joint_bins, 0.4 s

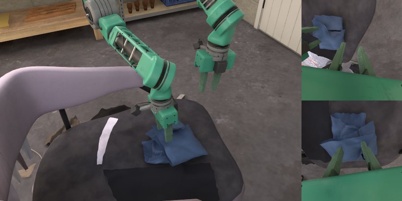R joints -27 25 7 56 148 107 62, 498 25 534, -2 3 -100, -94 -35 1, 50. L joints -4 -40 77 60 47 -117 58, 412 177 632, 4 -14 -99, -26 96 -14, 34. Torso joints 106. Base. Camera 1064 -16 1171, -76 1 -65, 6 100 -7

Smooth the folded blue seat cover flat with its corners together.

130 137 118 112 140 105 120 124 128 127 128 128 128 128 128 83 128 128 128 128
